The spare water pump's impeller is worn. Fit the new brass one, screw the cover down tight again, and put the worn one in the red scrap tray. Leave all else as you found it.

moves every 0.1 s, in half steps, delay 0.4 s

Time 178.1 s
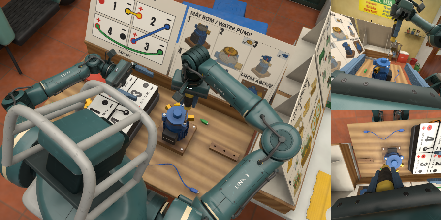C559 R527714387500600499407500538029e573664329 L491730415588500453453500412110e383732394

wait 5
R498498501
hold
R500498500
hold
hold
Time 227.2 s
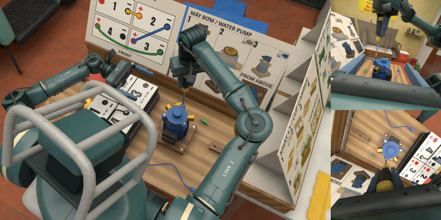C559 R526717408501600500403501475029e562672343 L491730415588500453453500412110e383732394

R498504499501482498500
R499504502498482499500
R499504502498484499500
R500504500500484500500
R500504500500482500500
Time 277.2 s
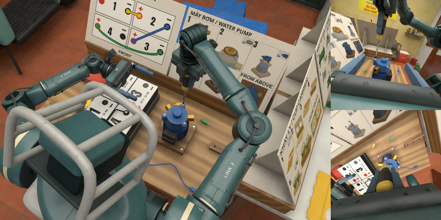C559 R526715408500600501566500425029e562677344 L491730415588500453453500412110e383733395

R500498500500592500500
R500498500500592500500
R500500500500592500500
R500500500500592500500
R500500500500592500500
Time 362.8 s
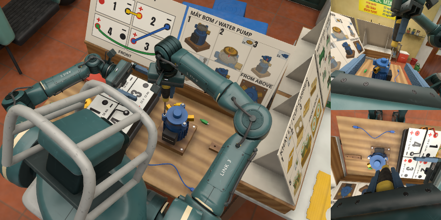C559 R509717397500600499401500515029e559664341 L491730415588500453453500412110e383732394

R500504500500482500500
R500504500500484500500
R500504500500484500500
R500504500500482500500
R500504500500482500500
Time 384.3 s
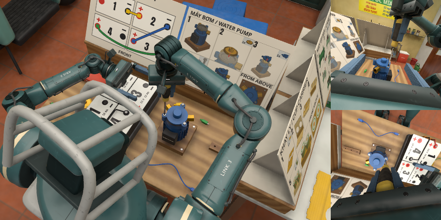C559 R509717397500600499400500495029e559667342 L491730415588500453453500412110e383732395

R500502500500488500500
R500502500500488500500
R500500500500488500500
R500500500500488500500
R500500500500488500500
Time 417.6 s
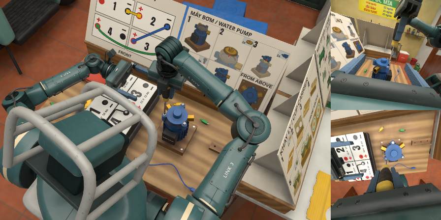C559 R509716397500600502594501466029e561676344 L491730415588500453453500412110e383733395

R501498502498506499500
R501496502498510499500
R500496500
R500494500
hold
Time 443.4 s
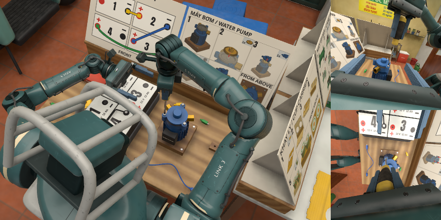C559 R509715397499600500523500597029e554652337 L491730415588500453453500412110e383733395

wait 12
R498502499
R498506501
R499508502
R500506500
R500506500
hold
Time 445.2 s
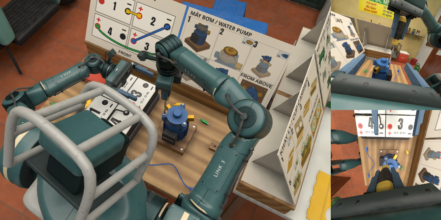C559 R509715397499600500524500597029e554652337 L491730415588500453453500412110e383733395

hold
hold
R500504500
hold
hold
R500506500
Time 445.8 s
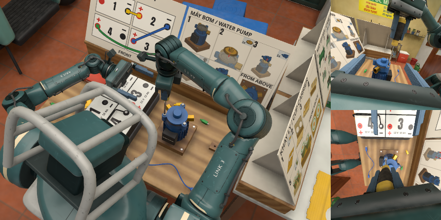C559 R509716397499600500524500597029e554653337 L490730415588500453453500412110e383733395

R500508500
hold
hold
R501508498500488500500
R501508498500464500500
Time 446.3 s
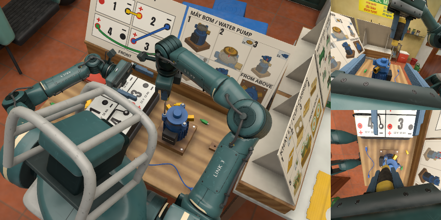C559 R509716397499600500524500597029e554653337 L491730415588500453453500412110e383733395

R499508502498446499500
R499508502498440499500
R501510498500440500500
R502510501499440502500
R502508499499440502500
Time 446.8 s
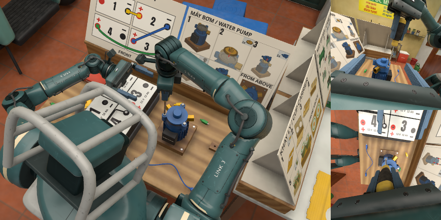C559 R509716397499600501507500600029e554653337 L490730415588500453453500412110e383733395

R501508498500440500500
R500510500500440500500
R499510502498440499500
R499508502498440499500
R501508498500440500500
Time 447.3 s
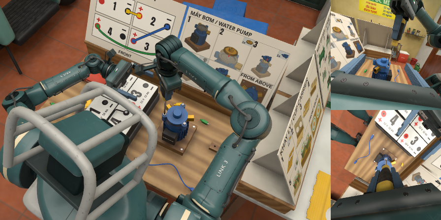C559 R509716397499600500450500587029e557658339 L490730415588500453453500412110e383733395

R500510500500440500500
R501510498500440500500
R499508502498440499500
R501508502498440501500
R502510501499440502500
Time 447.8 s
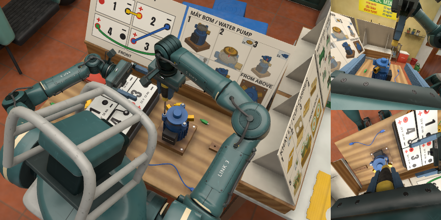C559 R509716397500600500413500549029e558661340 L491730415588500453453500412110e383733395

R500510500500440500500
R500508500500440500500
R501508498500440500500
R502510499499438502500
R501510498500438500500
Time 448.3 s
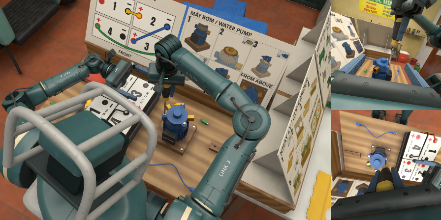C559 R509716397501600499400501497029e558665342 L491730415588500453453500412110e383733395

R499508502498440499500
R499510502498440499500
R504510499499440502500
R502508499499440502500
R499510502498440499500
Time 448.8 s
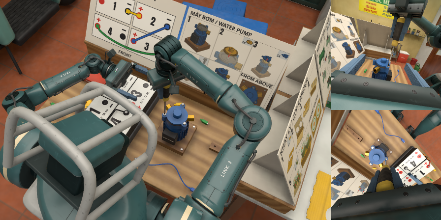C559 R509716397501600500414501450029e559667342 L491730415588500453453500412110e383733395

R499510502498440499500
R501510498500440500500
R501508498500440500500
R499508502498440499500
R500510500498440499500
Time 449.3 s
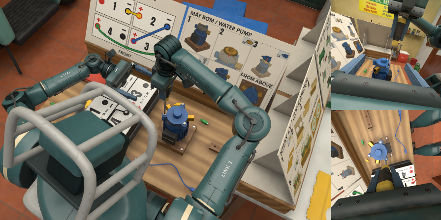C559 R509716397501600500452500412029e560670343 L490730415588500453453500412110e383733395

R501510498500440500500
R504510499499440502500
R504508501498440501500
R500510500498440499500
R498510499499440498500
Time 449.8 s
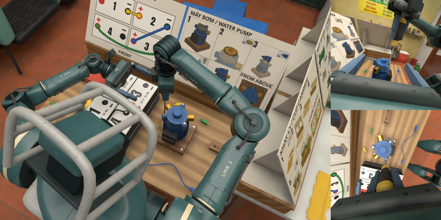C559 R509716397502600501504501400029e560672344 L490730415588500453453500412110e383733395

R499510502498440499500
R500508500498440499500
R501510498500438500500
R501510498500440500500
R500510500498440499500
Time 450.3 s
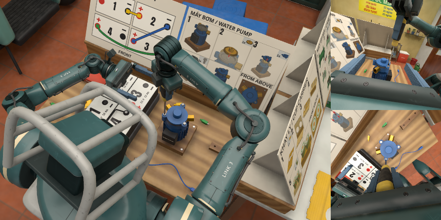C559 R509716397501600501559500419029e560675344 L490730415588500453453500412110e383733395

R500508500498440499500
R500510500498440499500
R504504501498454501500
R504498501498482501500
R501498498500502500500
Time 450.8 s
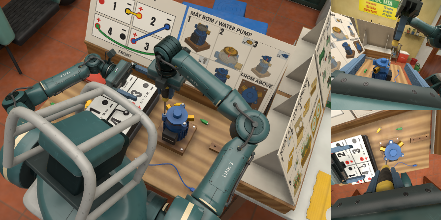C559 R509716397501600502590500457029e561676345 L490730415588500453453500412110e383733395

R499498498501508498500
R499496498501506498500
R500496500498504499500
R502496501
R499496502
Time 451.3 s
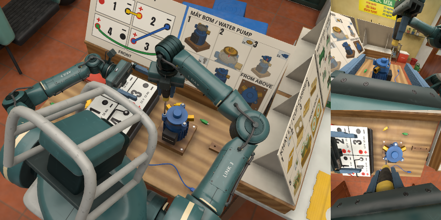C559 R509716397500600502598501478029e561677345 L491730415588500453453500412110e383733395

R500496500
hold
hold
hold
hold
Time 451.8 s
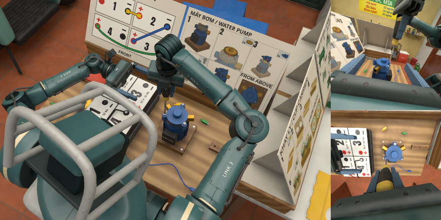C559 R509715397500600501597500476029e560677345 L491730415588500453453500412110e383733395

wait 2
Re501490496
R500500500500520500500e500476492
R500498500500556500500
R500498500500584500500
R500500500500592500500
R500500500500592500500
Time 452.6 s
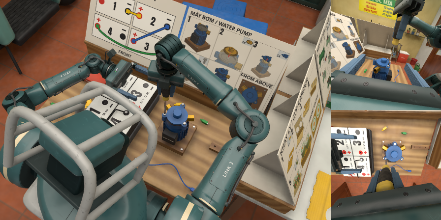C559 R509715397500600501597500474029e561676345 L491730415588500453453500412110e383733395

R501500498502592501500e500482494
R501498498502592501500
R500498500500594500500
R500500500500594500500
R500500500500592500500
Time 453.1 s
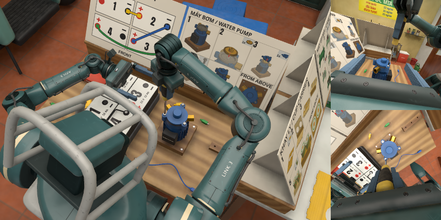C559 R509715397501600500552500415029e560672343 L491730415588500453453500412110e383733395

R500500500500592500500
R500500500500592500500
R500498500500592500500e495478495
R500498500500592500500
R500500500500592500500
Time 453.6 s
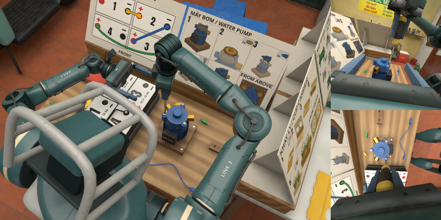C559 R509714397501600500470500405029e560668342 L491730415588500453453500412110e383733395

R499500502500594500500
R500500500500592500500
R500498500500592500500
R500500500500592500500
R500500500500592500500e490476491
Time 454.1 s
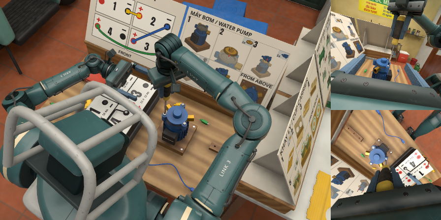C559 R509715397501600499408500460029e558663341 L491730415588500453453500412110e383733395

R499500498500592500500
R501498498500592500500
R500498500500592500500
R500498500500594500500
R498500499500592500500
